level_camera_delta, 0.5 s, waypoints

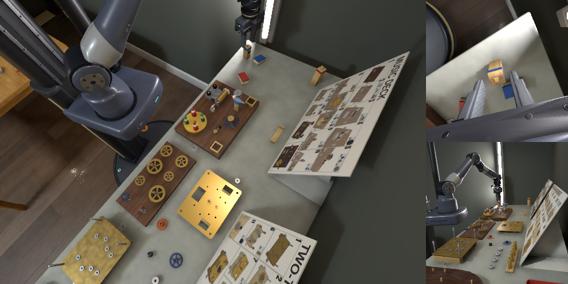R 97 637 756, 0 100 1, 76 -1 65, 39. Base. Camera 720, -7 90 42, 100 8 0

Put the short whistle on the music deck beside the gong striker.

R500541500500500500500 B500499500
